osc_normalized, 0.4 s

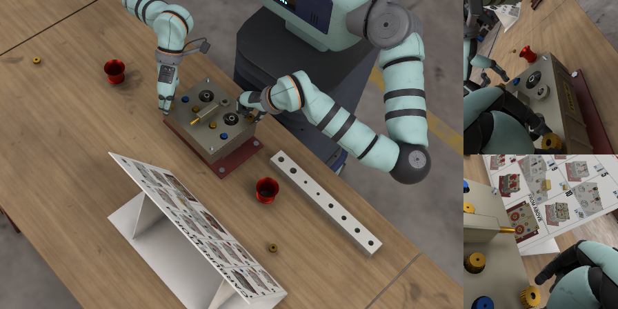R 461 -99 923, 0 0 -100, 89 46 0, 20, tips 12 16 104, 13 62 105, 5 36 62. L 354 68 924, 0 0 -100, -29 96 0, 8, tips 13 -23 104, 14 -49 106, 5 -38 57. Base. Camera 1057 512 2143, -42 -29 -86, -65 76 6

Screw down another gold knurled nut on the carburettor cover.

[0.000, 0.000, 0.000, 0.000, 0.000, 0.000, 0.49, 0.000, 0.000, 0.000, 0.000, 0.000, 0.000, 0.000, 0.000, 0.000, 0.000, 0.000, 0.000, 0.000, 0.000, 0.000, 1.00, -0.015, -0.018, 0.000, 0.012, 0.004, 0.001, 0.000, 0.000, 0.000, 0.000, 0.000, 0.000]
